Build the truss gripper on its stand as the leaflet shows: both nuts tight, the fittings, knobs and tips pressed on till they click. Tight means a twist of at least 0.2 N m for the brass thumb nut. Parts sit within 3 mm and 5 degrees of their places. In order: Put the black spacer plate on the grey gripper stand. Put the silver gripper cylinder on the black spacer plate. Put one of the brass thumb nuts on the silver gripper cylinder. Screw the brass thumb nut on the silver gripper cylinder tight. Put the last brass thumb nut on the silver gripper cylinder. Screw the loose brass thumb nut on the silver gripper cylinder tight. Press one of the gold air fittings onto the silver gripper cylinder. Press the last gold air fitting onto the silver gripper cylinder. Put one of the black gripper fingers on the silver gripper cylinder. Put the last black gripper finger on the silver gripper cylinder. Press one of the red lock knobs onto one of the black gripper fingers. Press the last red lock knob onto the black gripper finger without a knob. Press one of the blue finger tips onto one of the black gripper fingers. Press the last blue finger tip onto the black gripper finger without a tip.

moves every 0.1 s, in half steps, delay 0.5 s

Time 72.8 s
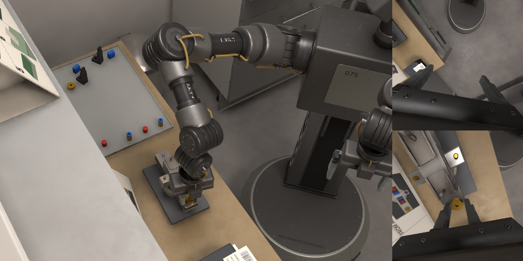C555 R512855441501600500588500547032e494757493 L607792423500600500597500475110e669714454

R500500500500380500500
R502500501500382500500
R502500501500382500500e507490496
R502500501500380500500
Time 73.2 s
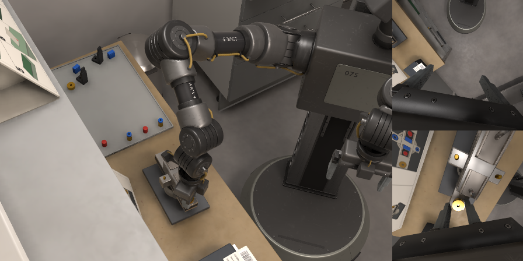C555 R512855441500600500526500597032e496754492 L607792423500600500597500475110e669714454

R500500500500380500500
R500498500500380500500
R500498500500382500500
R502500501498380499500e499498502
